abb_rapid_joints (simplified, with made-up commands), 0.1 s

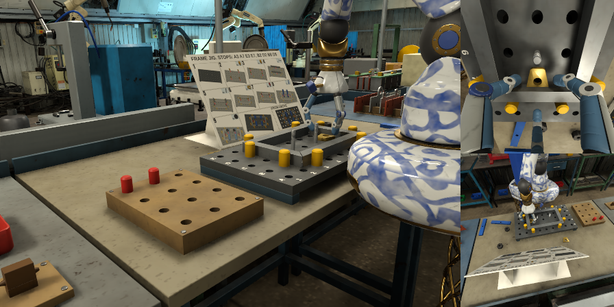R joints 43 25 -30 129 24 31 -17, 182 -328 74, 0 0 -100, 26 -96 0, 73, tips 0 -38 147, 32 19 147, -50 29 147. Torso joints 594. Base. Camera 432 638 298, 2 -96 -29, -100 -1 -2
MoveAbsJ [43.5,25.4,-29.7,128.6,24.4,31.4,-17.3], v10, fine, tool0;
g_MoveTo 72.8;
Set_thumb [0.0,-38.0,146.5];
Set_index [32.5,19.2,146.7];
Set_middle [-49.7,28.8,146.9];
Set_torso [594.3];
Set_base [0.0,0.0,0.0];

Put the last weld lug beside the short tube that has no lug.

MoveAbsJ [39.7,21.3,-32.7,127.5,19.6,36.1,-14.0], v200, fine, tool0;
g_MoveTo 72.7;
Set_index [32.2,19.2,146.7];
Set_middle [-49.6,28.8,147.0];
